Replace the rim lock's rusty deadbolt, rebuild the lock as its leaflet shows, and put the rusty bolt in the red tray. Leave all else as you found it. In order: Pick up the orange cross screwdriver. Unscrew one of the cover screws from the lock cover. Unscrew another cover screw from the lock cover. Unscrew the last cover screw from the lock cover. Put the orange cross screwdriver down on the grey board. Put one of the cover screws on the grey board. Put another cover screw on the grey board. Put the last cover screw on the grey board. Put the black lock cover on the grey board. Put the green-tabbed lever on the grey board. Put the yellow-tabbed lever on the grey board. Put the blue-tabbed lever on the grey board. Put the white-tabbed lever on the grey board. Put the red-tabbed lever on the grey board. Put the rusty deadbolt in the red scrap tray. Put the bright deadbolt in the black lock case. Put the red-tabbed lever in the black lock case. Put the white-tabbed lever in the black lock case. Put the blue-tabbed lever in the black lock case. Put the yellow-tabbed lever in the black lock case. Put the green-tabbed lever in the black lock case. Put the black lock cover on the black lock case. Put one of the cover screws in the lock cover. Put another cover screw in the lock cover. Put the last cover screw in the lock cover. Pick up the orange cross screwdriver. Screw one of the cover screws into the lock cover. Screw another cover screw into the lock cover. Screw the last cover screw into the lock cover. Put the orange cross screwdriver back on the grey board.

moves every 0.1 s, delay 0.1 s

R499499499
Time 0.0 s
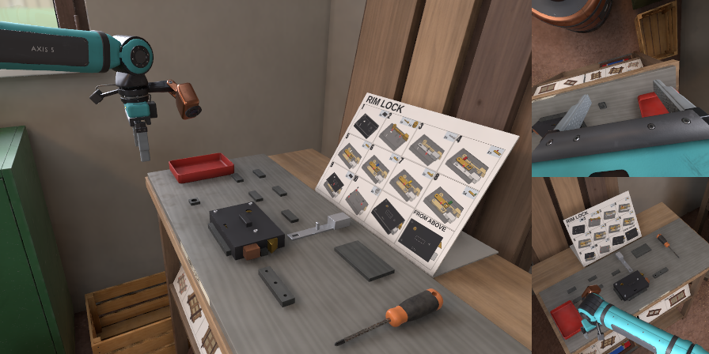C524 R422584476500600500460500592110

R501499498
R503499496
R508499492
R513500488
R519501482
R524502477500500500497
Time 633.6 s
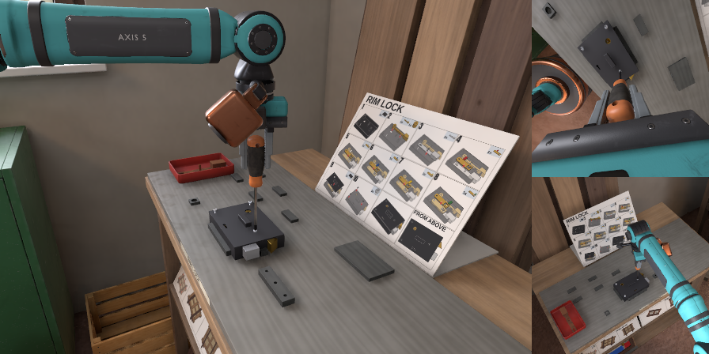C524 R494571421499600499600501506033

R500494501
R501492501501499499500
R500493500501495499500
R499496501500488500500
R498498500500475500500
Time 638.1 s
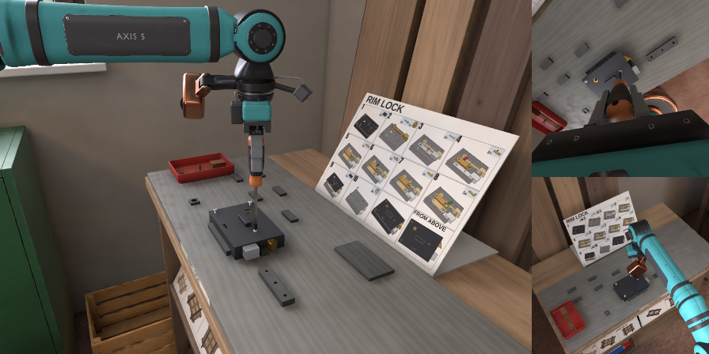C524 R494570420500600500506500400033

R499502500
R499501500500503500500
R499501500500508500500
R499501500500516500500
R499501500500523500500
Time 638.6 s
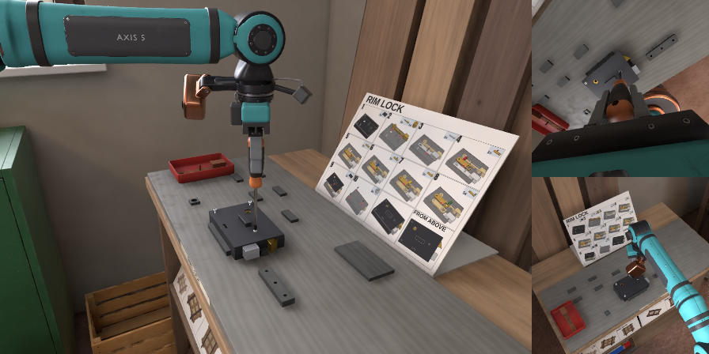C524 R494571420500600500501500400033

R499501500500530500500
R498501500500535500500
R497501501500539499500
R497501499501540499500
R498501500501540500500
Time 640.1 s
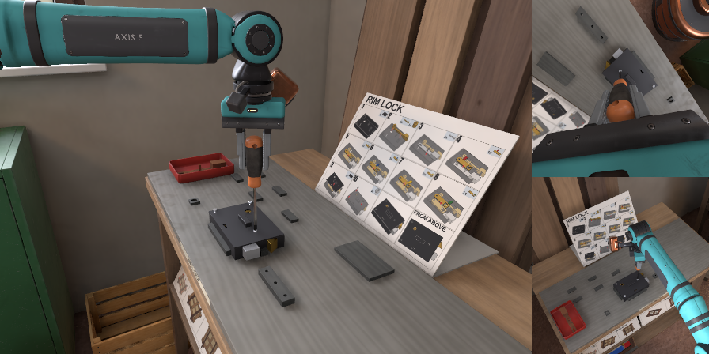C524 R493571420500600500401500513033

R496501502501540499500
R497501502501540499500
R498501502501540500500
R500501502501540501500
R499501503501539500500
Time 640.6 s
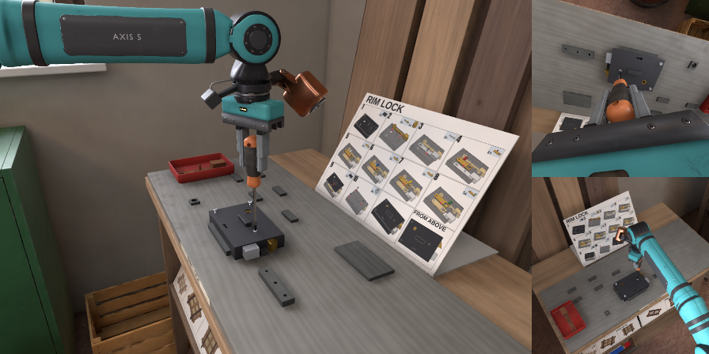C524 R493571421500600499426501567033

R499501502501539500500
R500501502501539500500
R500501500502536500500
R500501500502532500500
R498501500502524499500
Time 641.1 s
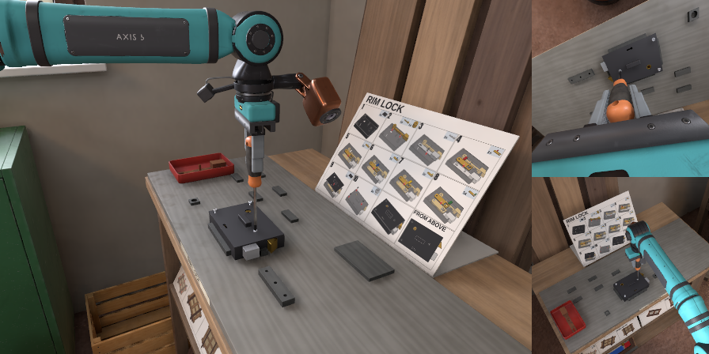C524 R493571421500600499474501597033

R498502501501516499500
R499502501501508500500
hold
hold
R499502501501501500500
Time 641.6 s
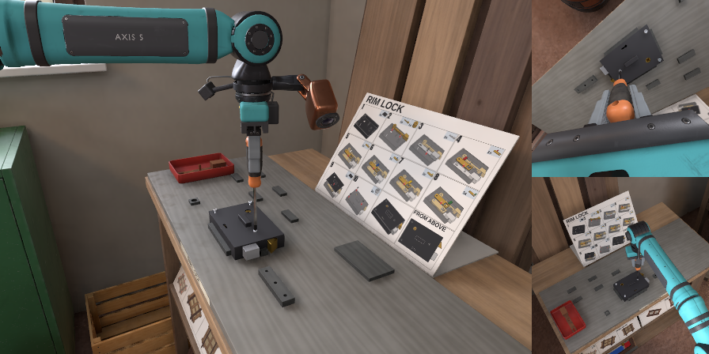C524 R493571421500600499493501600033

hold
hold
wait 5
R499501501501503500500
R500501501501506500500
R500501500502513500500
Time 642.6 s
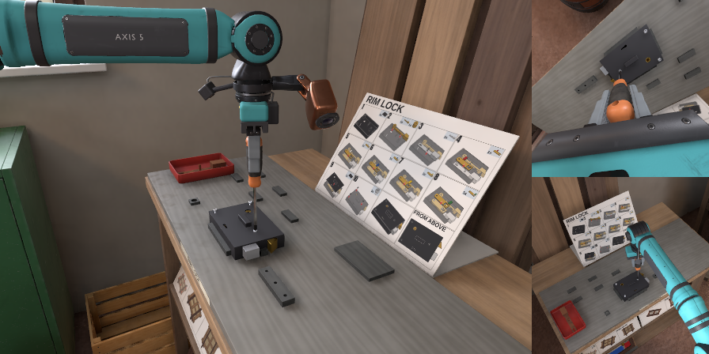C524 R493571421500600499494501600033

R500501500502519500500
R499501500502525499500
R499501501501529499500
R499501501501531499500
R500501501501532500500
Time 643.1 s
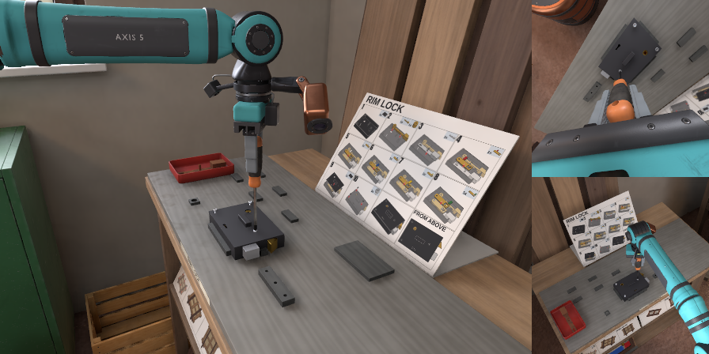C524 R493571421500600499523500597033

R501501501501533500500
R501502501501533500500
R499502501501533499500
R499502501501533499500
R499502501501533499500
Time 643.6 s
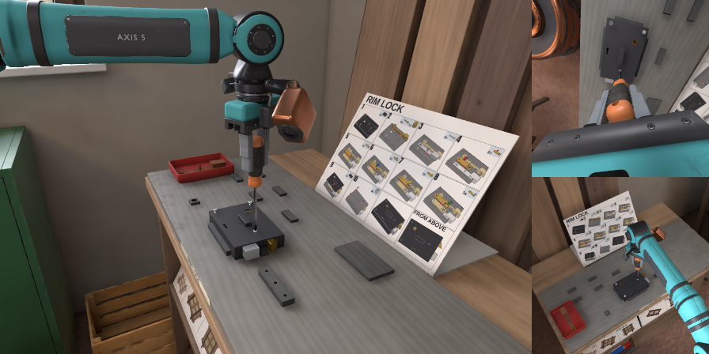C524 R494571421500600499566501575033

R501502501501534500500
R501502501501534500500
R501502500501533500500
R500502500501531499500
R499502499502528499500
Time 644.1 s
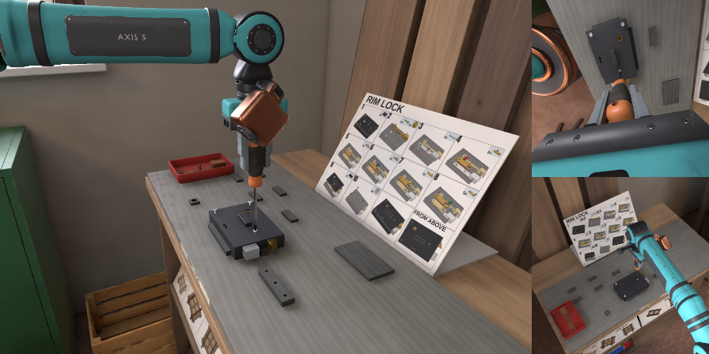C524 R494571421500600499593501536033

R499502500501521499500
R501502500501515500500
R500502500501509500500
R500502500
hold
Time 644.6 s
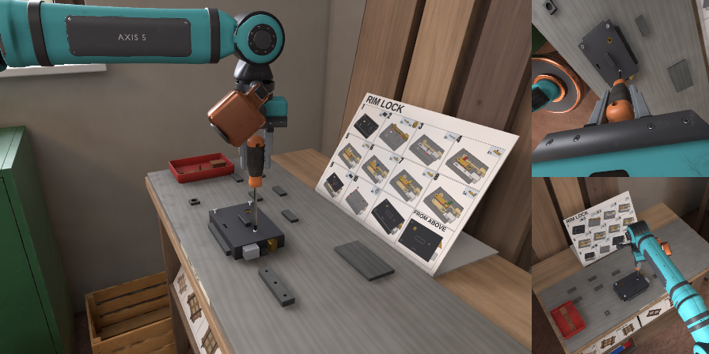C524 R494571421499600499600501509033

hold
hold
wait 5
R499501500501504499500
R499501500501506499500
R499501500501508499500
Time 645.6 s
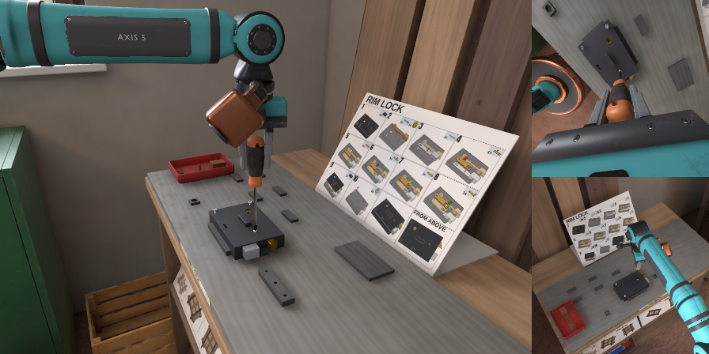C524 R494571421500600499600500508033

R500501499501510500500
R500501499501511500500
R500501499501511500500
R499501501500510499500
R499501500500509499500
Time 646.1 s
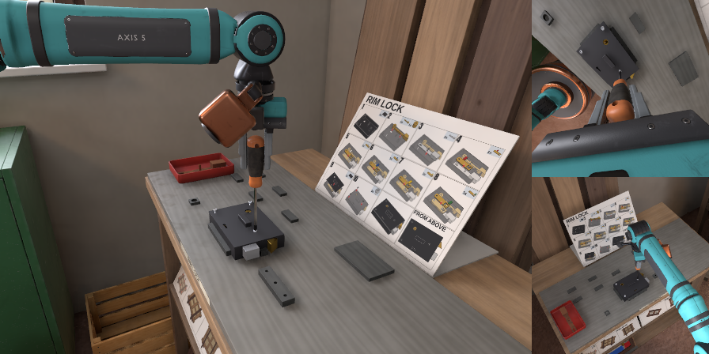C524 R494571421500600500600500497033

hold
hold
hold
hold
hold
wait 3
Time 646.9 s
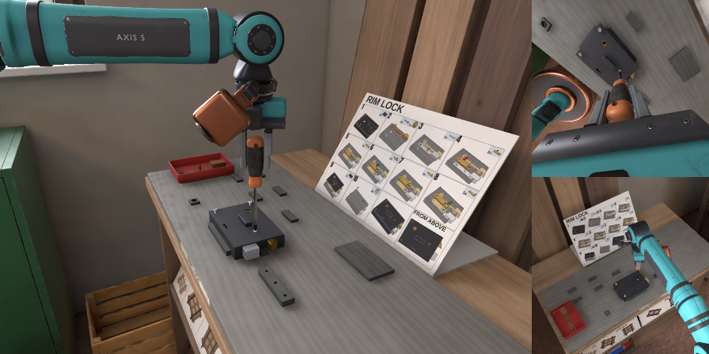C524 R494571421500600500600500491033

hold
R500501500500505500500
R500501500500509500500
R500501500500513500500
R499501499501517499500
R499501499501520499500
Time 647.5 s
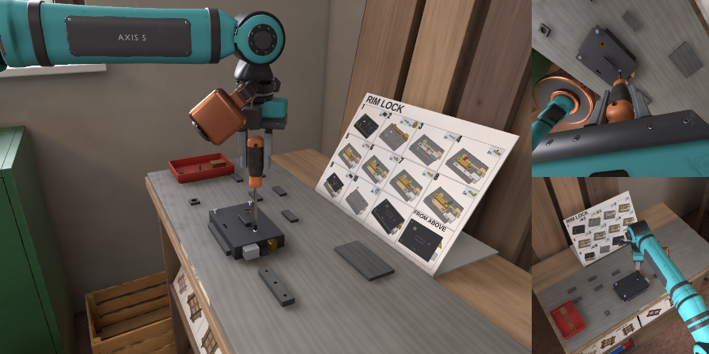C524 R494571421500600499599500483033

R498501499501523499500
R500501500500524500500
R499501500500524500500
R499501500500522500500
R499501500500518500500
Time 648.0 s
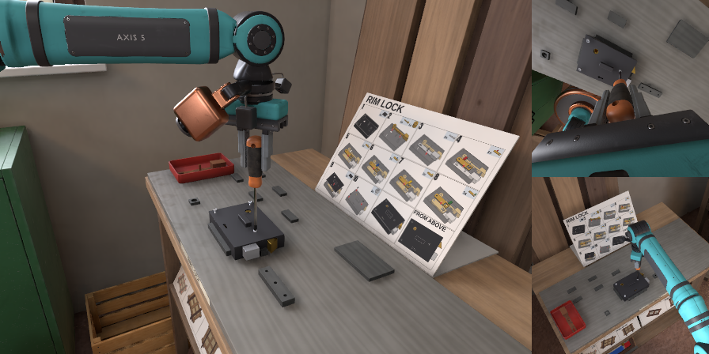C524 R494571421500600499589500455033

R499501498501514500500
R499501499501510500500
hold
R499501500500505500500
hold
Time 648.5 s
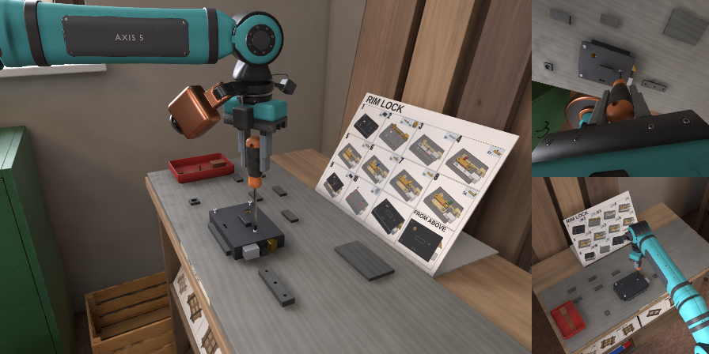C524 R494571420500600500583500444033

hold
R499501500500504500500
hold
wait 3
R500500500500502500500
R500499500500500500500
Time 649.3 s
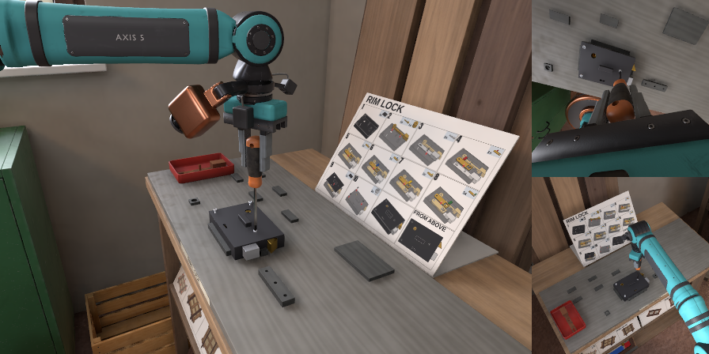C524 R494571420500600500582500443033

R500496500
R499493500
R499488500
R499483501
R499480501
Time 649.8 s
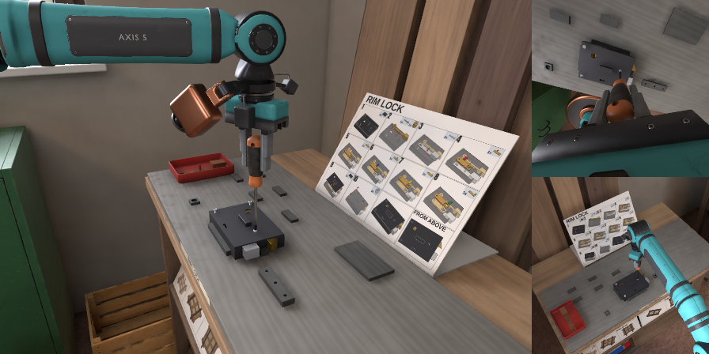C524 R494570421499600499583500444033

R499482501
R498490500501497499500
R499498502500492500500
R498499504500481500500
R498499506500469500500
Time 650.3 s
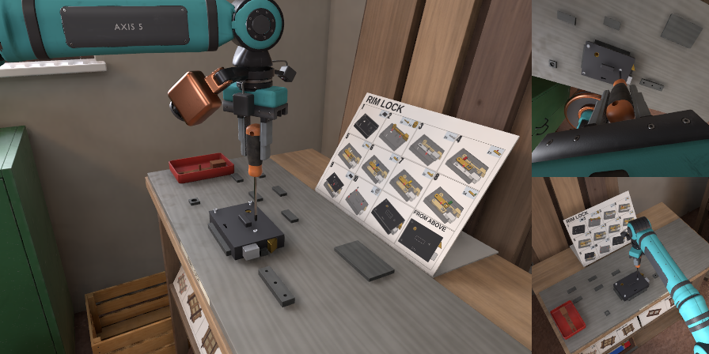C524 R494565421500600500585500448033

R497499508500457500500
R497499509500449500500
R498499511500446500500
R496498511500445499500
R496498512500444499500
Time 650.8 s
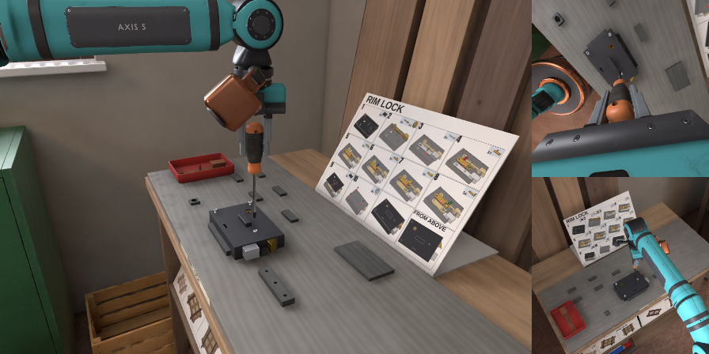C524 R493565425500600500599500515033

R495498512500444499500
R498498511500444500500
R498498511500444500500
R498498511500443500500
R496498510500443499500
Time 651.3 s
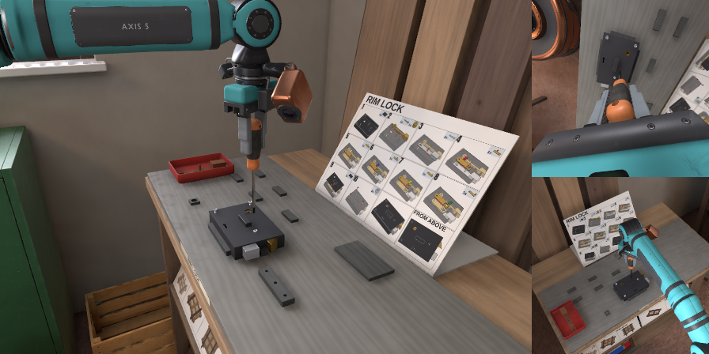C524 R493565430500600500552500585033

R496498508501444499500
R497498508501444500500
R498499509501444500500
R498499511500443500500
R498499510500444500500
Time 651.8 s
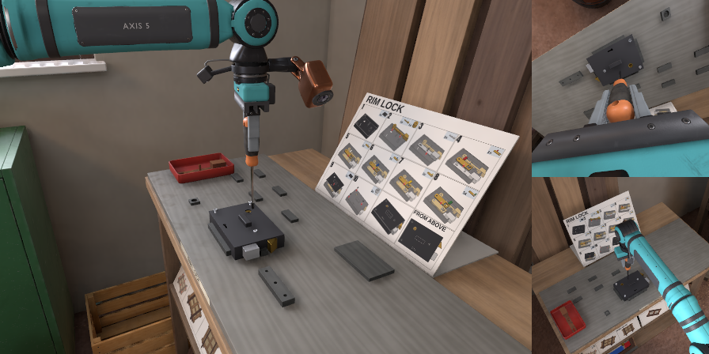C524 R492565434500600500468500595033

R497498509500444500500
R498499507501444500500
R497499507501443500500
R498499508501443500500
R497499510500444500500
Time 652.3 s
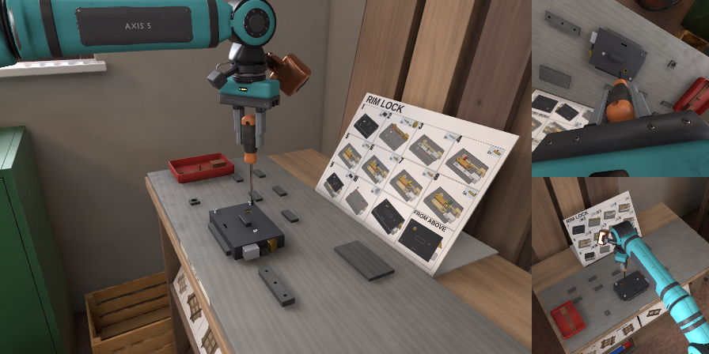C524 R491565438500600500407500537033

R498499510500444500500
R498499510500444500500
R499498510500444501500
R499498510500444501500
R498498510500444500500
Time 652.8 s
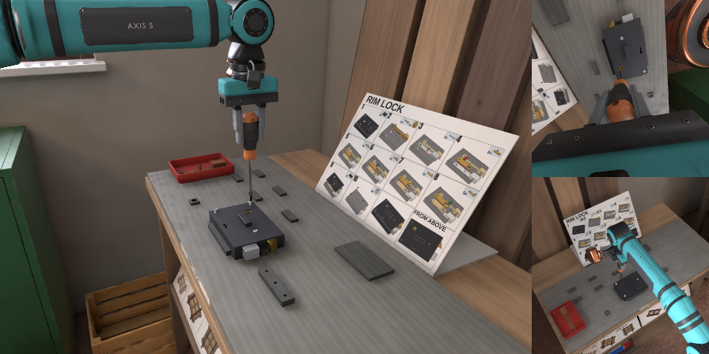C524 R490565443500600500412500453033

R499499510500443500500
R499498510500443500500
R498499511499444500500
R498499511499449500500
R498499508500456500500
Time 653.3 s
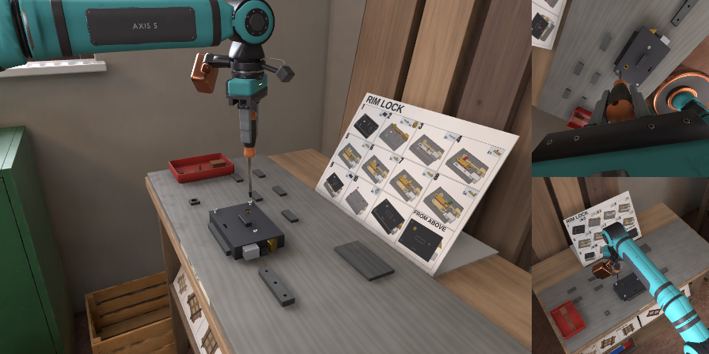C524 R490565448500600500479500402033

R500499505500468501500
R501499503500478501500
R499501501500488500500
R499504500
R498505499
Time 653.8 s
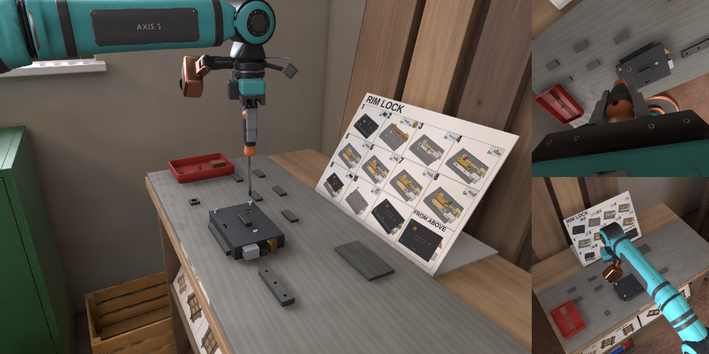C524 R490566450500600500520500402033

R500505500
R500503499
R499502499
R499500499
hold
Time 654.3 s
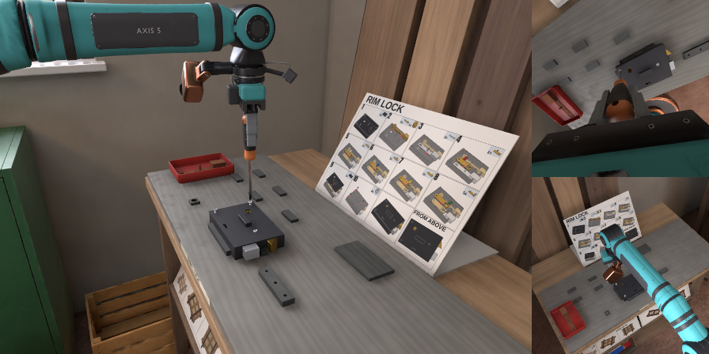C524 R490568450500600500520500402033

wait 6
R499499500
hold
R499501501
R499502501
R499503500
R499503500
R499502499
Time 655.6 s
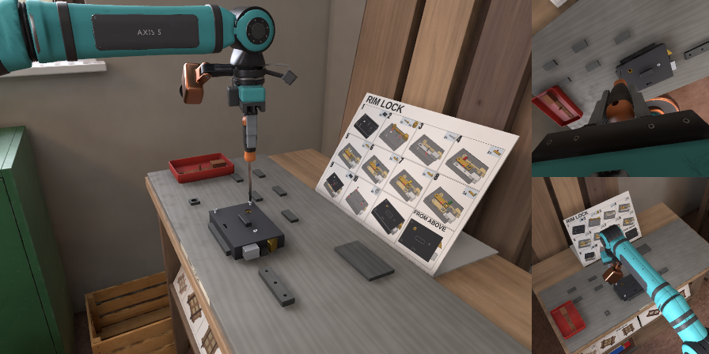C524 R490569450500600500520500402033

R498502500
hold
hold
R499502500
hold
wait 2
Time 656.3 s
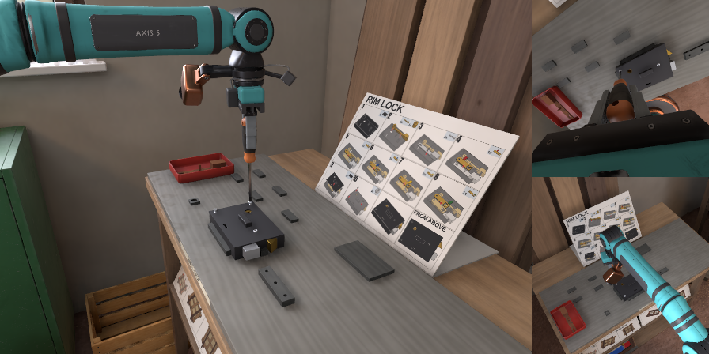C524 R490569450500600500520500402033

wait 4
R500502500500504501500
R500502500500509501500
R499502500500519501500
R498502499501528500500
R497502499501537500500
R497502499501543500500
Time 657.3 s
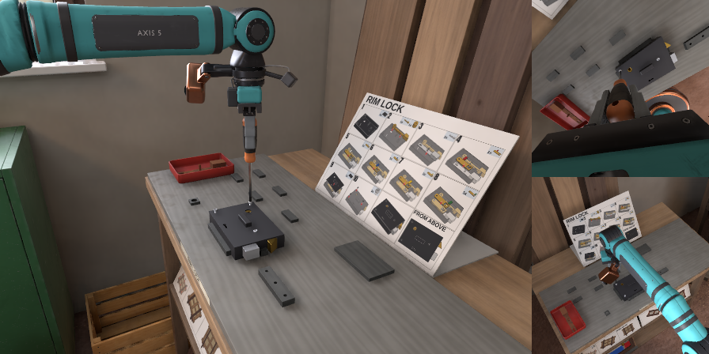C524 R490569450500600499501499400033

R498502500500547501500
R498502500500548501500
R498502499501548501500
R498501499501548501500
R498501499501548501500
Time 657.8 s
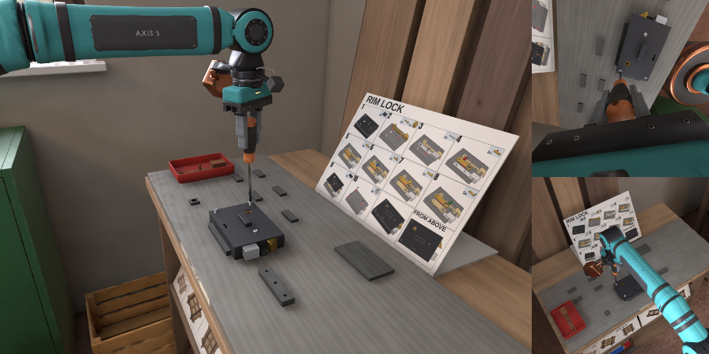C524 R490570450500600499437500423033

R498500500500549501500
R497500501500549500500
R498500501500548500500
R498500500501548500500
R499500500501548501500
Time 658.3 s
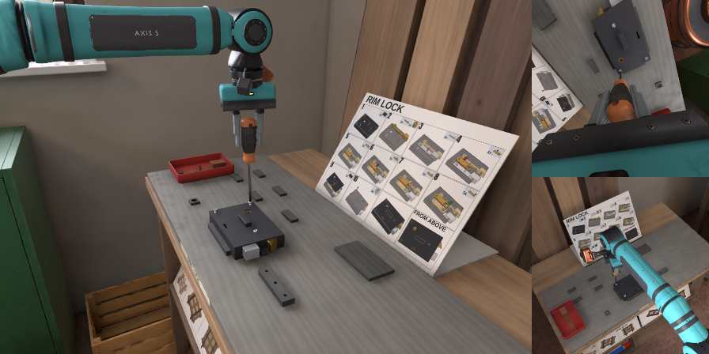C524 R489570450501600500401501486033

R499501500501548501500
R498501502500548500500
R497501502500548500500
R497502502500548500500
R499502500501548501500
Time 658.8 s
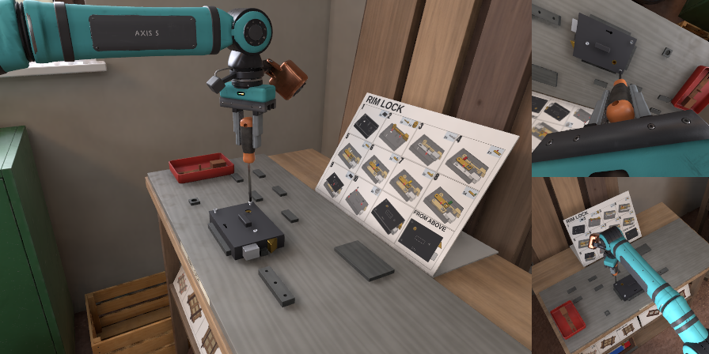C524 R489570450501600500417501556033

R499501501501549501500
R499501501501549501500
R500501502500548501500
R500501500501548501500
R500501500501548501500
